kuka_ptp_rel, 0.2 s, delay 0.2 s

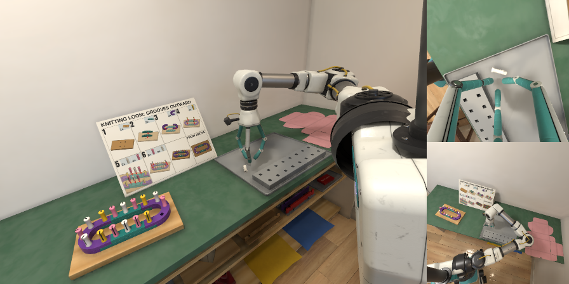R joints 96 85 -75 123 -85 99 -64, 399 -343 860, 0 0 -100, 21 -98 0, 24, tips 0 -18 199, 15 9 199, -16 9 199. Torso joints 207. Base. Camera 159 288 1271, 48 -76 -44, -87 -49 -11

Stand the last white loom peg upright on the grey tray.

PTP_REL {A1 -0.16, A2 0.09, A3 0.06, A4 0.24, A5 -0.09, A6 -0.16, A7 -0.68}
GRIP(23.7)
